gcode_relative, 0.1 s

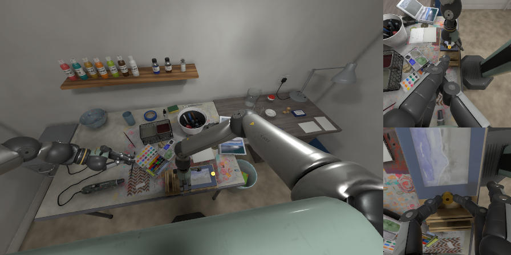R 401 -8 55, 0 1 -100, -100 1 0, 18, tips 0 -18 144, 23 79 145, 0 18 146, -23 89 140. L 412 236 324, 1 -74 -68, -100 4 -6, 0, tips 0 -22 143, 23 -3 154, 0 -32 158, -23 -10 156. Base. Head -9 52. Camera 130 -9 887, 61 -9 -78, -15 -99 0

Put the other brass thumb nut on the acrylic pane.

T1 G91 G1 X-0.4 Y0.1 Z-0.6 A0.0 B0.0 C0.0 S2.6
